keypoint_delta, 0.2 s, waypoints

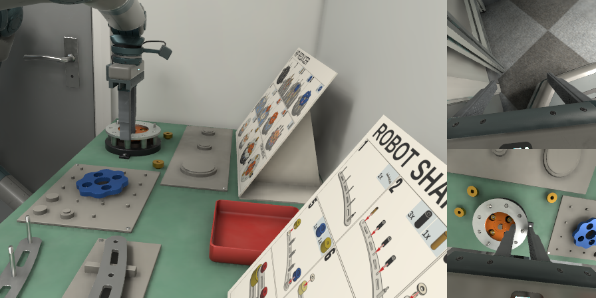R -204 313 910, 0 100 0, -5 0 -100, 31. L -389 920 1063, 44 89 -12, -25 -1 -97, 128. Camera 1218, 3 35 94, 100 -8 0

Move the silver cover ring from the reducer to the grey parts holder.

R500496500498500469501500530 L500500500500500500500500500
